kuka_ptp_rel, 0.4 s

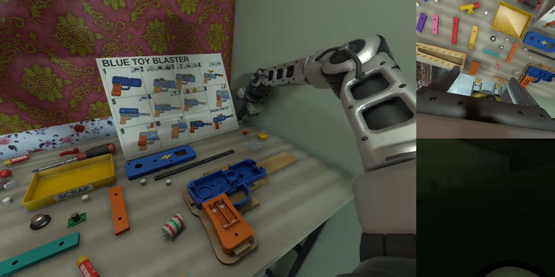R joints -54 131 19 53 -36 43 -107, 596 -552 20, 53 -6 -85, -85 7 -53, 0. L joints 140 24 -97 73 -48 115 -124, 385 121 303, 0 0 -100, 0 -100 0, 110. Torso joints 210. Base. Head -35 30. Camera 114 -52 308, 71 -50 -50, -57 -82 0

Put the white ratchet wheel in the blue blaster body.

R: PTP_REL {A1 0.87, A2 1.18, A3 -1.65, A4 -1.33, A5 -0.15, A6 7.97, A7 0.44}
